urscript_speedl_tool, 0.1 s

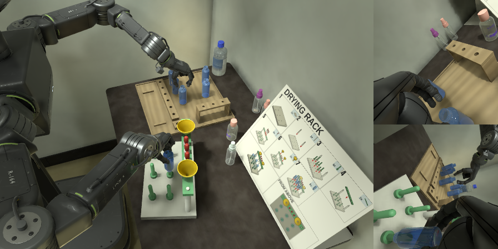R -68 737 531, 42 91 0, -2 0 100, 27, tips 13 18 105, 20 57 105, 5 59 105, -8 35 50, -18 35 45. L -25 766 899, 0 100 0, -98 0 -19, 32, tips 12 -17 105, 20 -62 106, 5 -61 105, -8 -34 56, -18 -33 50. Base. Camera 875, -1 75 67, 100 1 0

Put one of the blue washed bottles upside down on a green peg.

speedl(in_tool([0.020, 0.000, 0.040, 0.00, 0.00, 0.00]), a=5) # right
rq_move(214) # right
set_thumb([0.000, 0.000, 0.000]) # right
set_index([0.000, 0.000, 0.000]) # right
set_middle([0.000, 0.000, 0.000]) # right
set_ring([0.000, 0.000, 0.000]) # right
set_little([0.000, 0.000, 0.000]) # right
speedl(in_tool([-0.002, -0.002, 0.037, 0.00, 0.00, 0.00]), a=5) # left
rq_move(155) # left
set_thumb([0.000, 0.000, 0.000]) # left
set_index([0.000, 0.000, 0.000]) # left
set_middle([0.000, 0.000, 0.000]) # left
set_ring([0.000, 0.000, 0.000]) # left
set_little([0.000, 0.000, 0.000]) # left
set_base([0.000, 0.000, 0.00])
